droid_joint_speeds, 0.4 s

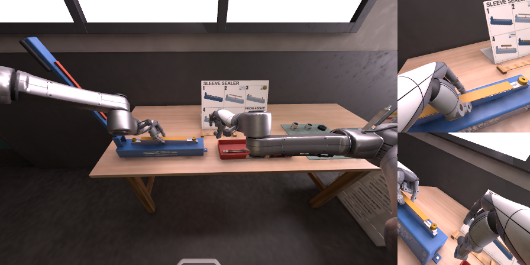R joints 66 61 -75 131 18 -54 89, 612 -64 167, 28 31 -91, 86 33 38, 17, tips 16 27 122, 17 74 124, 7 47 80, -11 44 71. L joints 104 67 -118 107 -121 22 -80, 631 178 94, 3 -44 -90, -100 -6 0, 8, tips 16 -33 134, 18 -66 135, 7 -49 68, -11 -47 60. Torso joints 700. Base. Head 0 40. Camera 141 0 548, 76 0 -65, 0 -100 0

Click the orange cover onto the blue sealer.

[0.00, 0.00, 0.00, 0.00, 0.00, 0.00, 0.00, 0.83, 0.000, 0.000, 0.000, 0.000, 0.000, 0.000, 0.000, 0.000, 0.000, 0.000, 0.000, 0.000, -0.05, -0.01, 0.04, 0.00, -0.06, 0.02, 0.04, 1.00, 0.000, 0.000, 0.000, 0.000, 0.000, 0.000, 0.000, 0.000, 0.000, 0.000, 0.000, 0.000, 0.000, 0.000, 0.000, 0.000, 0.00, 0.00]
